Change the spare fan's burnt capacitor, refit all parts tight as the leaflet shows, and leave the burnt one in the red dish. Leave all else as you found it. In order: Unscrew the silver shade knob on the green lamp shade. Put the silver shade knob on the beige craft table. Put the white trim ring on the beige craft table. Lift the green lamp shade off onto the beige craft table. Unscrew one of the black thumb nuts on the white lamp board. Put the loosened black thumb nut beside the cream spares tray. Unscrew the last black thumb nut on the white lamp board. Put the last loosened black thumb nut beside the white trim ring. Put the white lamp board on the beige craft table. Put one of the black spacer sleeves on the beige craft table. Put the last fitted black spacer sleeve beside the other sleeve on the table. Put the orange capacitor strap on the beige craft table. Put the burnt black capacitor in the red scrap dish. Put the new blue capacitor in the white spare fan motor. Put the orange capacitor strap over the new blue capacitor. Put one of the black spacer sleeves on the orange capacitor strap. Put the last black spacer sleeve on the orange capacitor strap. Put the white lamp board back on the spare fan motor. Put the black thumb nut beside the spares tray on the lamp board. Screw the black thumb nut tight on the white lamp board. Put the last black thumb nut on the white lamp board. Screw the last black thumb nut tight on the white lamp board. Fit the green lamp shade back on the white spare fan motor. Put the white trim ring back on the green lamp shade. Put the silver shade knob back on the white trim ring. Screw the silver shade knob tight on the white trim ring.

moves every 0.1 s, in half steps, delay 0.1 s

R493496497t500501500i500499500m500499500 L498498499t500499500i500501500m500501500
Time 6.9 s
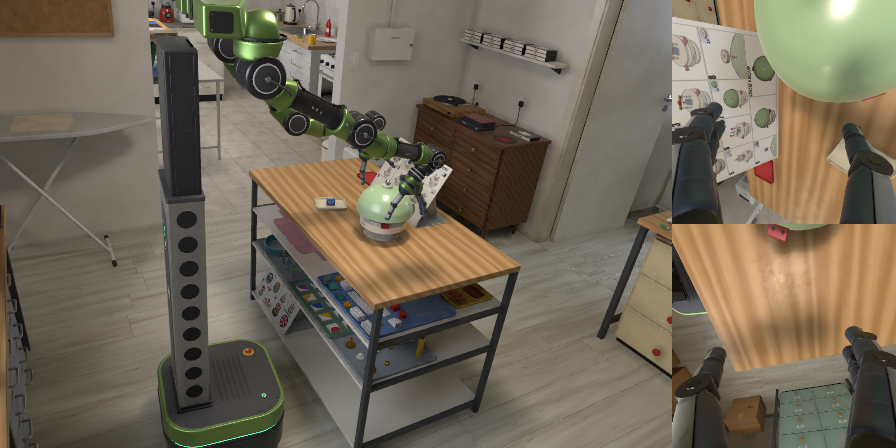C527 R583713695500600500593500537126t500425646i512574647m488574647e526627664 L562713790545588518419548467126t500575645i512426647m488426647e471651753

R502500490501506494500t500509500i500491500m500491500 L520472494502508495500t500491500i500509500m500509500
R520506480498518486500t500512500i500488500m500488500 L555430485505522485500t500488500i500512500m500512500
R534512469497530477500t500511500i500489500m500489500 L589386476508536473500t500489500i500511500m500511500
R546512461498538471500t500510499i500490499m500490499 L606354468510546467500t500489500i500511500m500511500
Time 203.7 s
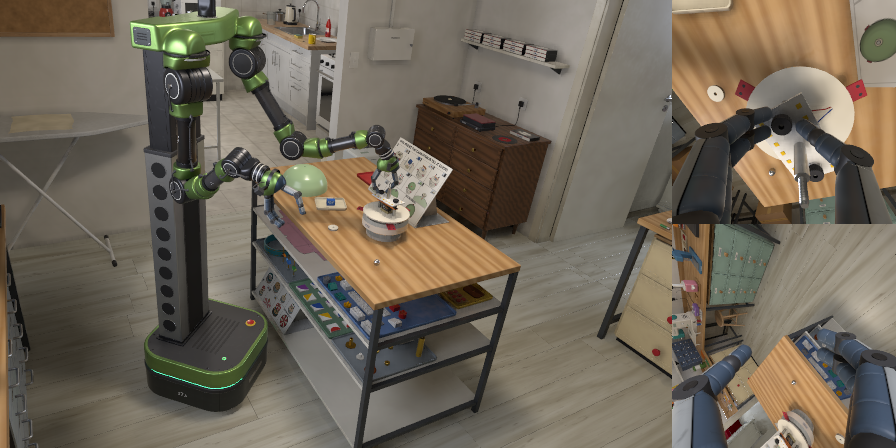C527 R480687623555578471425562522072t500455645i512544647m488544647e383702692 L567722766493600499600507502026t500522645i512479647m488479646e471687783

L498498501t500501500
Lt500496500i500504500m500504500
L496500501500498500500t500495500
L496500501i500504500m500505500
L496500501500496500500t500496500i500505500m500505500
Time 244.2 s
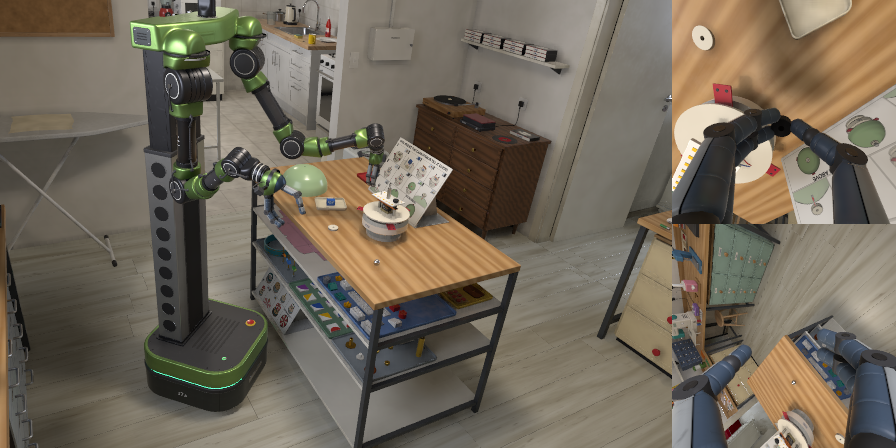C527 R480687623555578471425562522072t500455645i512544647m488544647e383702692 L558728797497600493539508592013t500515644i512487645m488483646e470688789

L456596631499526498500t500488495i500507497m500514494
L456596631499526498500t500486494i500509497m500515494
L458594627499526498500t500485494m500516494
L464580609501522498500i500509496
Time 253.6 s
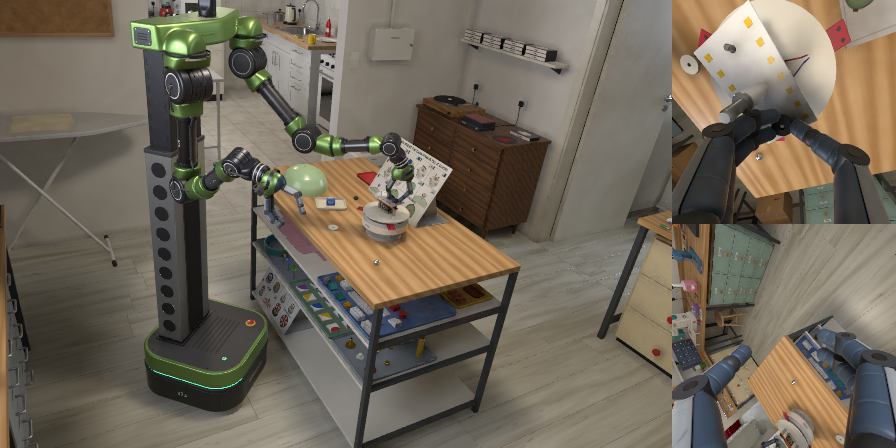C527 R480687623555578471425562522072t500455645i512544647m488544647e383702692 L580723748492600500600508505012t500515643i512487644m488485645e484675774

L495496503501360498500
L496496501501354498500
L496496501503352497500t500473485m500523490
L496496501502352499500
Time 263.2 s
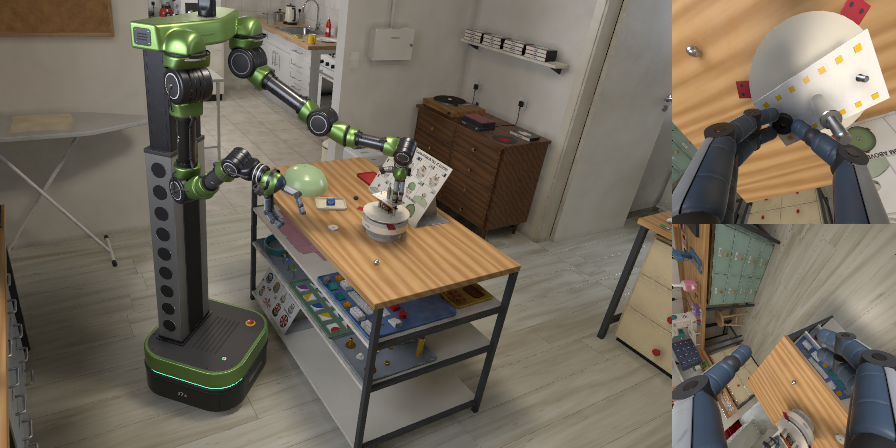C527 R480687623555578471425562522072t500455645i512544647m488544647e383702692 L580722749500600493503507600013t500516645i512486646m488486646e499653764

L496498501499510498500t500501500i500499500m500499500
L498498501500548500500t500502500i500498500m500498500
L500498500500590500500t500503500i500497500m500497500
L500500500500624500500t500503500i500496500m500496500
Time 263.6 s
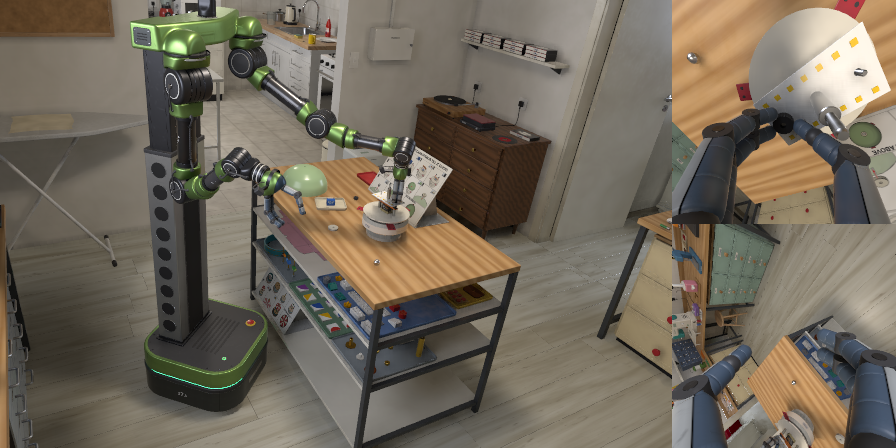C527 R480687623555578471425562522072t500455645i512544647m488544647e383702692 L580722748499600493515507599018t500519645i512484646m488484646e497656765

L498498501500640500500t500502499
L497498503501646498500
L499498502501648498500m500498500
L499498502501650498500i500498500
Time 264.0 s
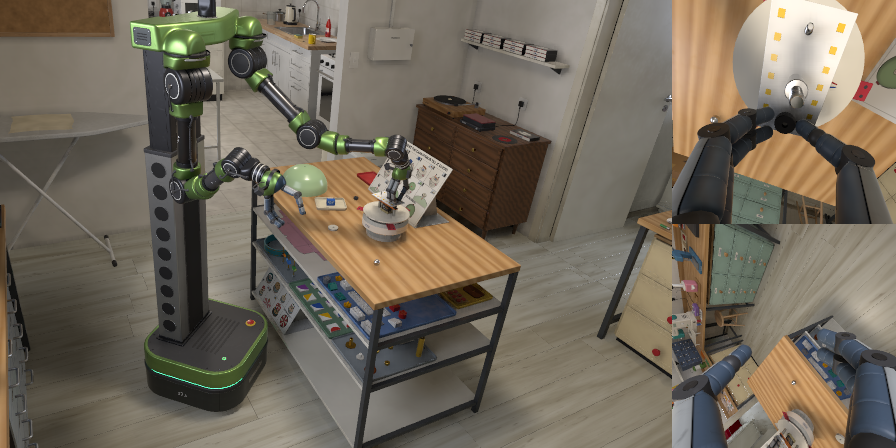C527 R480687623555578471425562522072t500455645i512544647m488544647e383702692 L580722748493600495578508562023t500522644i512481647m488481646e489668768

L501498502499642496500t500500501
L501496502499604496500
L502496501499560496500
Li500499500m500499500
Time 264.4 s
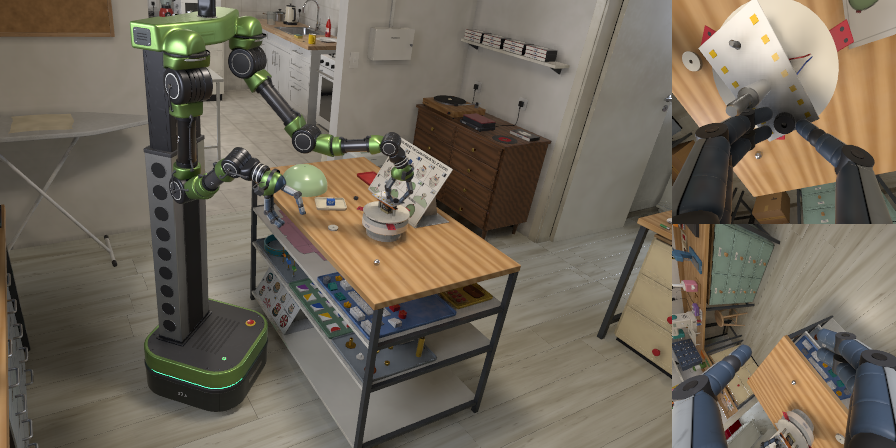C527 R480687623555578471425562522072t500455645i512544647m488544647e383702692 L580722748492600500600508497025t500522645i512479647m488480646e484675773

Lt500501500
hold
hold
L497500503t500496500i500504500m500504500
L497500503500498500500i500505500
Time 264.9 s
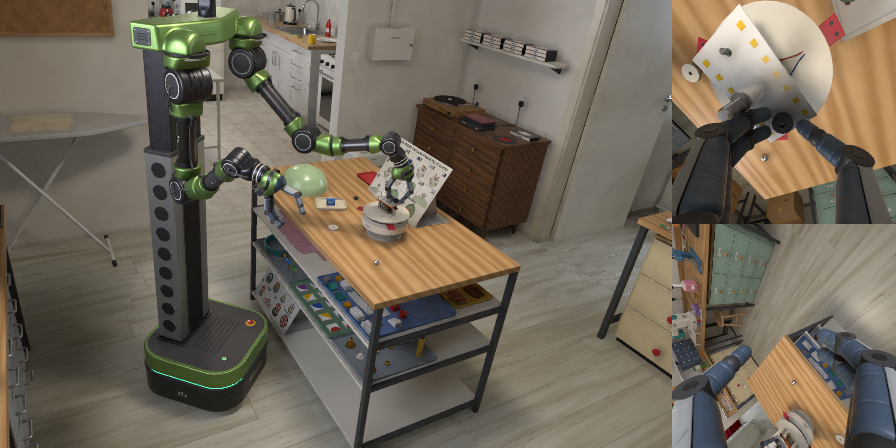C527 R480687623555578471425562522072t500455645i512544647m488544647e383702692 L580722748493600501599507490027t500523645i512479647m488479646e484675774

L496500501500496500500t500496500i500505500m500505500
L496498501t500496500i500504500m500504500
L496498501500496500500t500493497i500506498m500505498
L496498501500488500500t500484493i500512495m500512495
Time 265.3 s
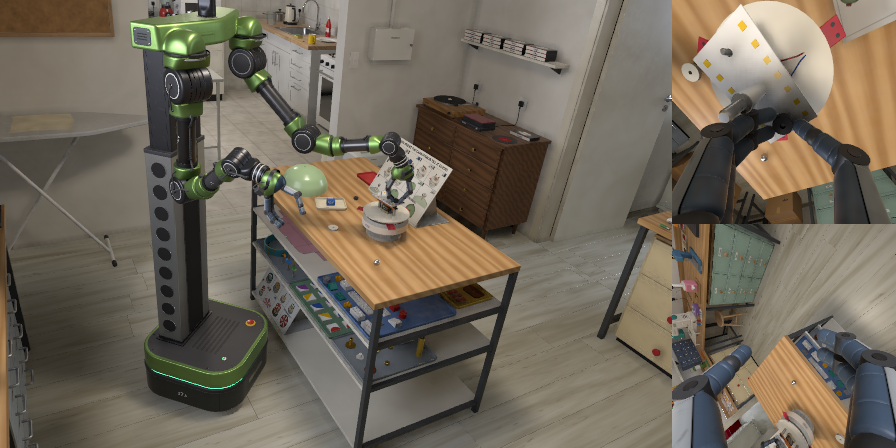C527 R480687623555578471425562522072t500455645i512544647m488544647e383702692 L580722748493600501599507492018t500518645i512484647m488483647e484676774

L497498503500452500500t500477489i500517493m500517493
L497498503500410500500t500479490i500514494m500515494
L497496503500376500500i500514494m500515494
L497496503500360500500t500480491
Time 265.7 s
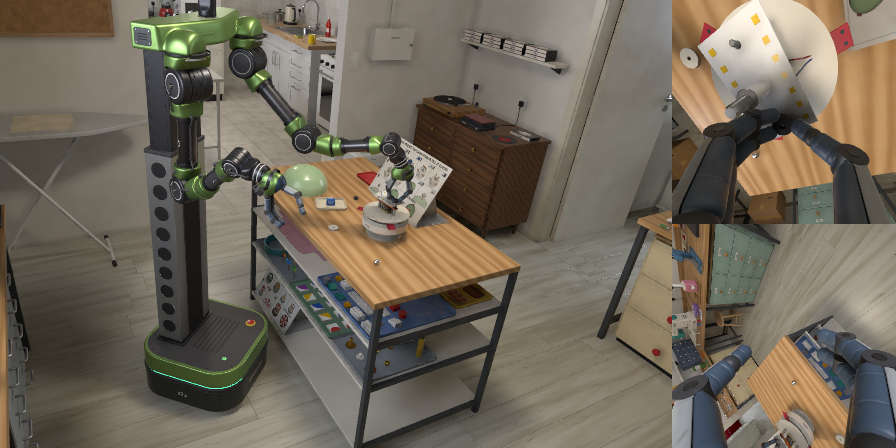C527 R480687623555578471425562522072t500455645i512544647m488544647e383702692 L580722748493600499599507512013t500516644i512487645m488486645e484675773

L494496502502354499500
L494496502502352499500
L494496502502350499500
L494496502504358499500
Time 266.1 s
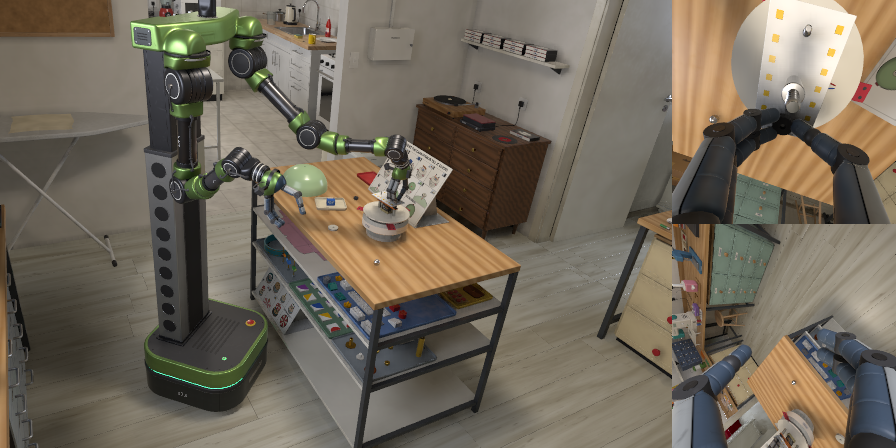C527 R480687623555578471425562522072t500455645i512544647m488544647e383702692 L580722748495600493563509577012t500516644i512487645m488486645e490667768

L494496502504396499500
L496494501504440499500
hold
hold
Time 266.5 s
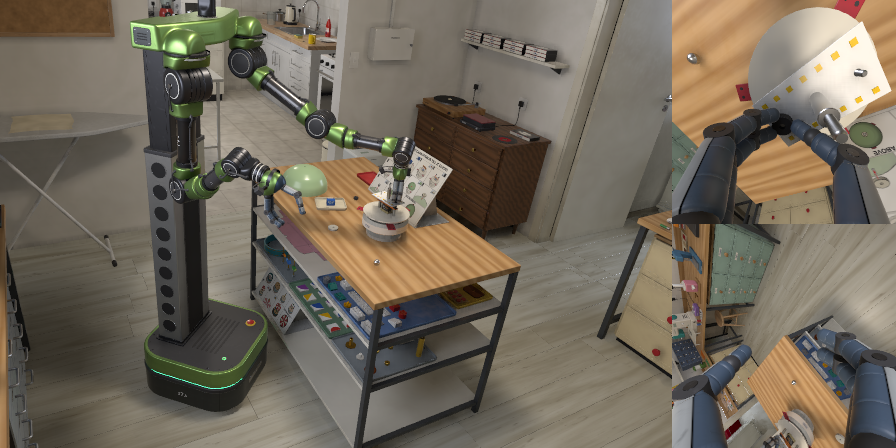C527 R480687623555578471425562522072t500455645i512544647m488544647e383702692 L580722749500600493507507599012t500516644i512487645m488486645e497655765

L496496501500496500500
hold
hold
L498496501500502500500t500485494i500510496m500511496
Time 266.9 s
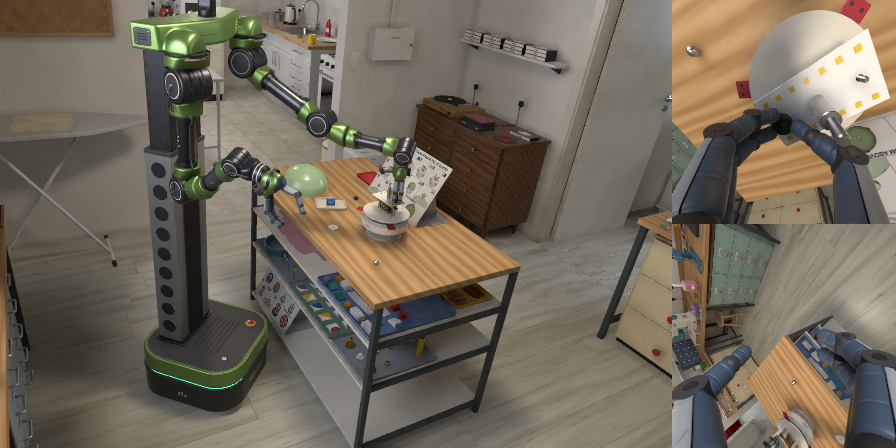C527 R480687623555578471425562522072t500455645i512544647m488544647e383702692 L580722749500600493503507600012t500516644i512487645m488486645e498654764

L498496501500510500500t500495498i500503499m500504499
L498496501500548500500t500501500i500499500m500499500
L500496500500590500500t500502500i500498500m500498500
L498498501500624500500t500503500i500497500m500497500
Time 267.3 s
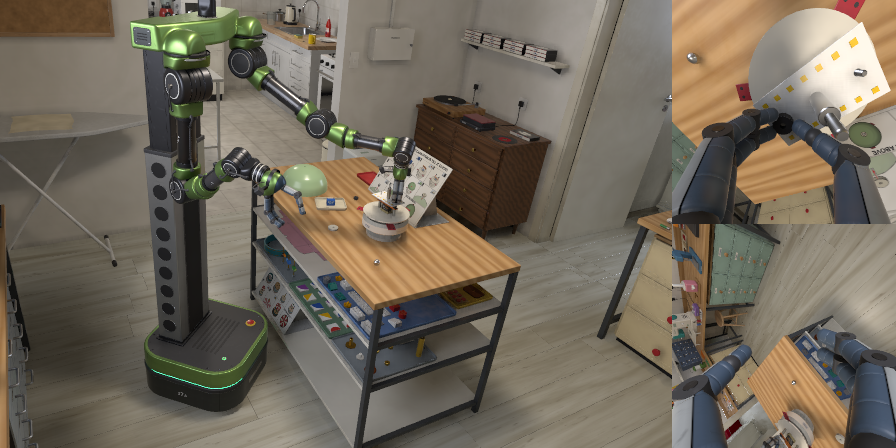C527 R480687623555578471425562522072t500455645i512544647m488544647e383702692 L580722749499600493515507599016t500518644i512485646m488485646e497656765

L498498501500640500500m500497500
L499498502501646498500
L499498502501648498500
L499498502501650498500
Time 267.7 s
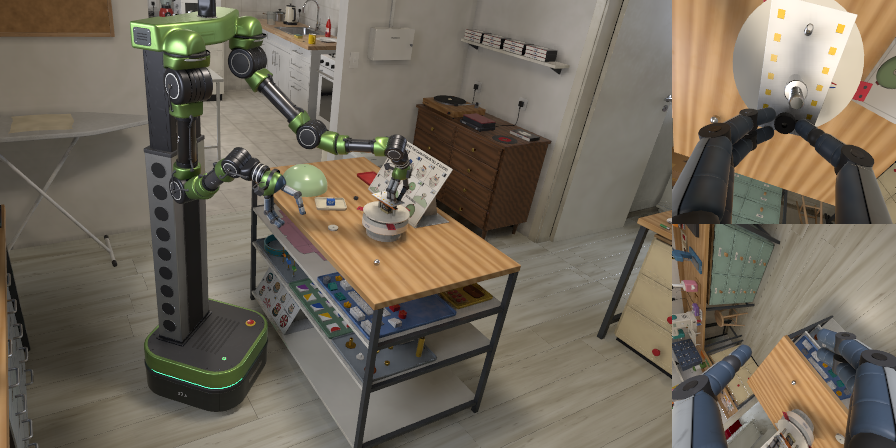C527 R480687623555578471425562522072t500455645i512544647m488544647e383702692 L580722748493600495578508562021t500521644i512483646m488482646e489668768

L499498502501642498500
L501498502499604496500
L501498502499560496500t500499499
hold
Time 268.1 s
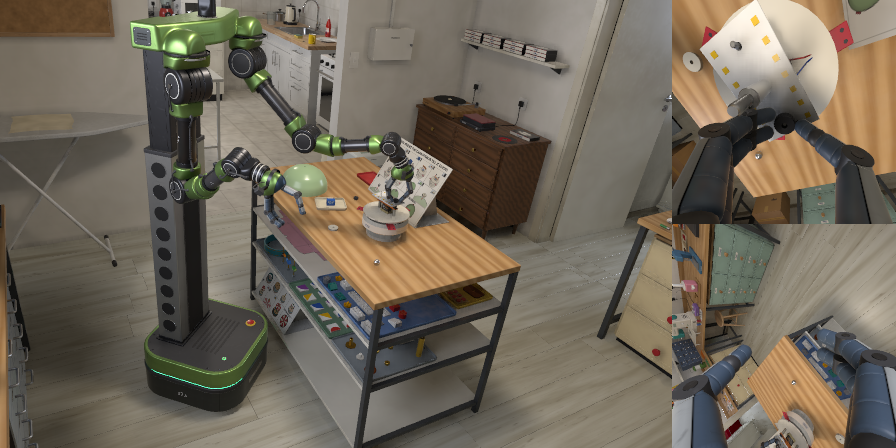C527 R480687623555578471425562522072t500455645i512544647m488544647e383702692 L580722748492600501600508497021t500521644i512483646m488482646e484675773

Lt500500501i500497500m500498500
Lt500502501
Li500497501m500497501
Lt500498501i500503501m500503501
Lt500497501
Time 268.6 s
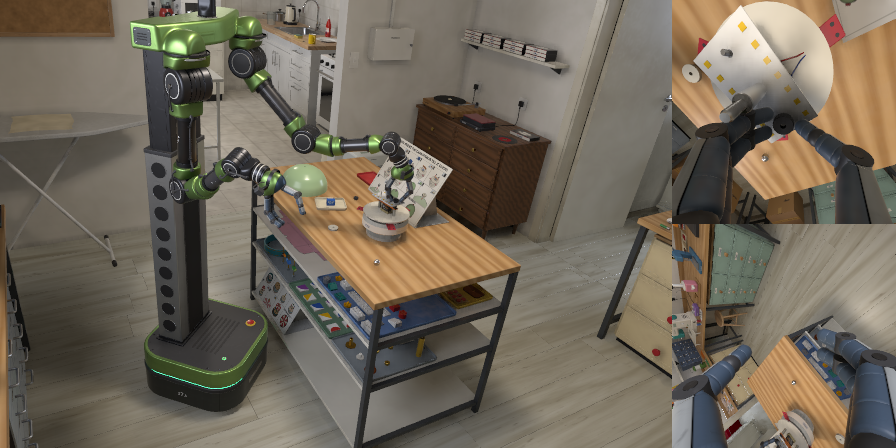C527 R480687623555578471425562522072t500455645i512544647m488544647e383702692 L580722748493600501599507490024t500521645i512480646m488480646e484676774

L498498501500498500500t500496501i500505500m500505500
L498500501500496500500t500499500i500501500m500501500
Lt500494497i500505498m500505498
L498498501500496500500t500487494i500509496m500510496
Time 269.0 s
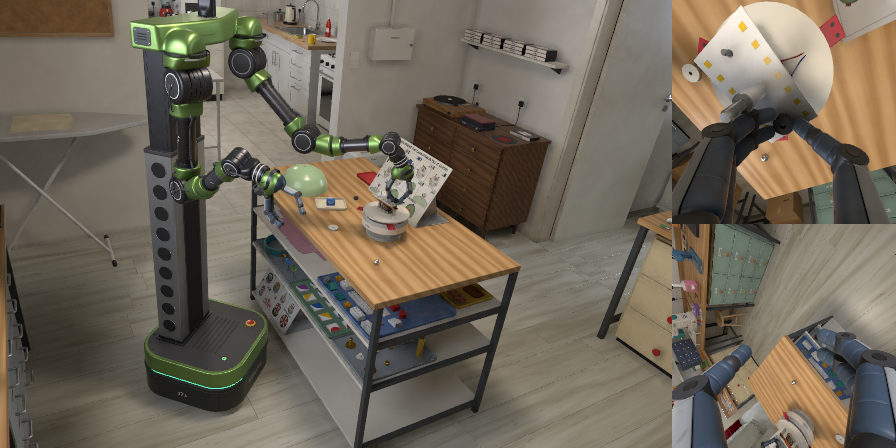C527 R480687623555578471425562522072t500455645i512544647m488544647e383702692 L580722748493600501599507491018t500519646i512484647m488483647e484676774

L498498501500488500500t500483493i500513495m500513495
L496496501500452500500t500482492i500514495m500514495
L497496503500410500500t500480491i500515494m500515494
L495496503500376500500m500515494
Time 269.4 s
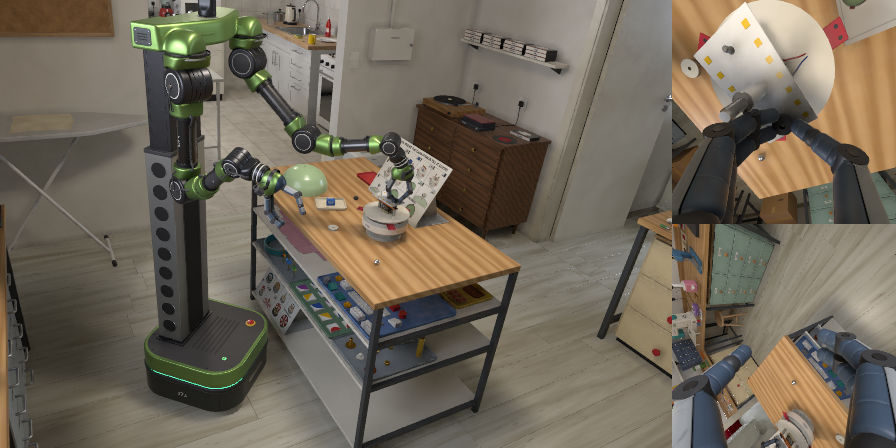C527 R480687623555578471425562522072t500455645i512544647m488544647e383702692 L580722748493600500600507499013t500516644i512487645m488485646e484675773

L495496503500360500500t500481491
L494496502502354499500t500481492i500513495m500514495
L496496501502352499500
L496496501502352499500t500482492i500512495m500513495
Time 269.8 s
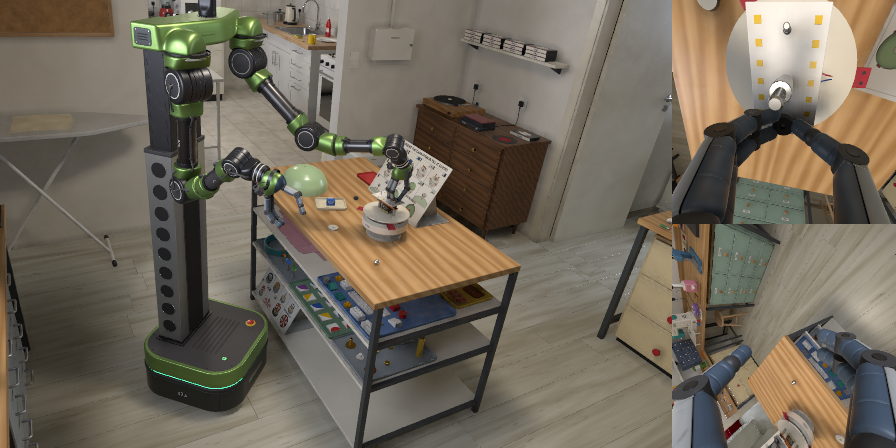C527 R480687623555578471425562522072t500455645i512544647m488544647e383702692 L580722748494600494577509563012t500516644i512487645m488486646e488670769

L496496501504358499500t500483493
L497496503504396499500i500512495m500512495
L497496503504438499500t500484493
hold
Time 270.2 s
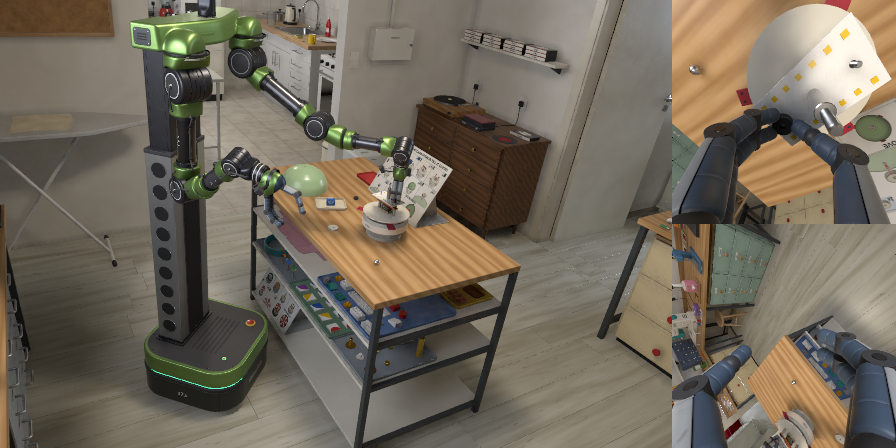C527 R480687623556578471425562522072t500455645i512544647m488544647e383702692 L580722749499600492514508599012t500516644i512487646m488486646e497657765

Li500511495
hold
hold
L498496501500502500500t500488496i500509497m500509497
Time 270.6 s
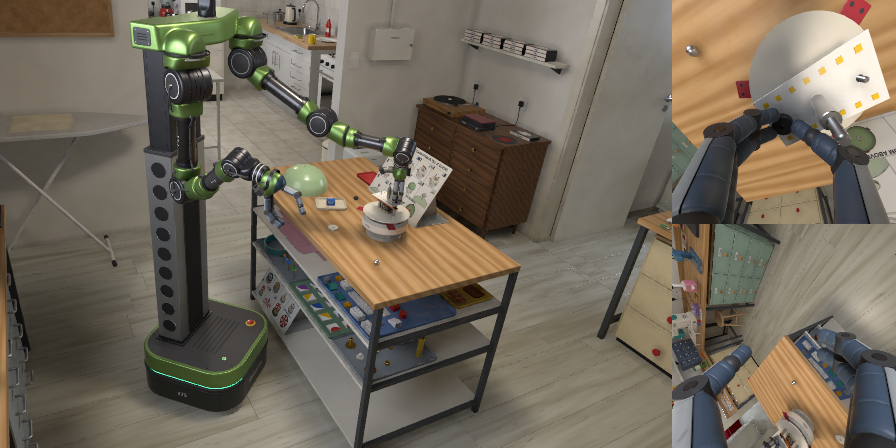C527 R480687623555578471425562522072t500455645i512544647m488544647e383702692 L580722749500600493502507600013t500516644i512487645m488486646e498654764

L498496501500512500500t500496499i500503499m500503499
L500496500500550500500t500501500i500499500m500499500
L500498500500592500500t500502500i500498500m500498500
L500498500500624500500t500503500i500497500m500497500
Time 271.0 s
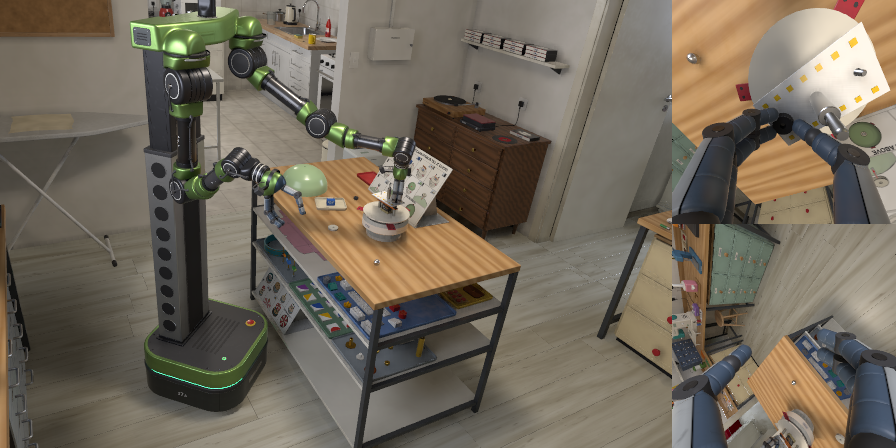C527 R480687623555578471425562522072t500455645i512544647m488544647e383702692 L580722749499600493515507599016t500518645i512485646m488485646e497655765

L498498501500640500500m500497500
L499498502499646498500i500498500
L499498502501648498500t500501499
L499498502501648498500m500499500
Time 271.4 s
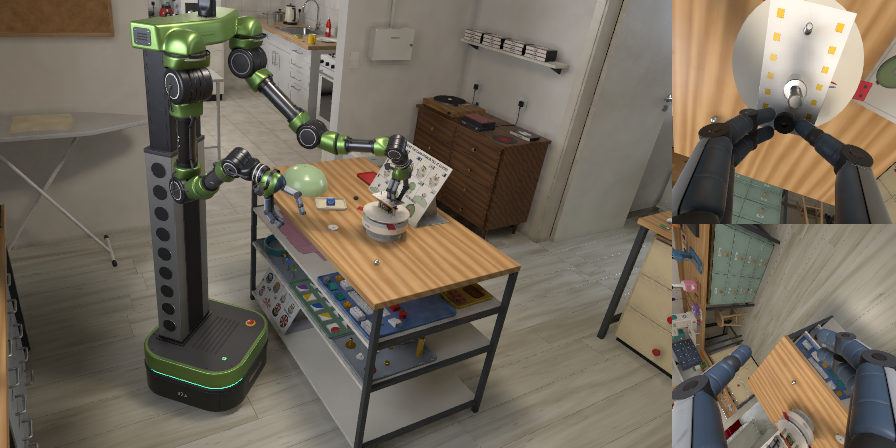C527 R480687623555578471425562522072t500455645i512544647m488544647e383702692 L580722748493600495578509562021t500521645i512482646m488482646e489668768

L499498502501642496500
L501498502499604496500i500498500m500498500
L501498502499560496500t500500501m500498500
Lt500501501i500497500m500498500
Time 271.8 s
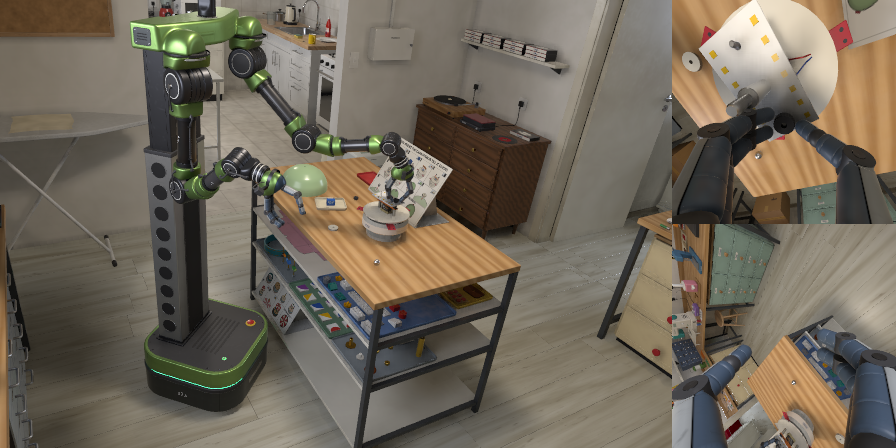C527 R480687623555578471425562522072t500455645i512544647m488544647e383702692 L580722748493600501600507497023t500521644i512481646m488481646e484675773

Lt500501501m500498500
L498498501
hold
Lt500497500i500503500m500504500
Lt500496500i500504500
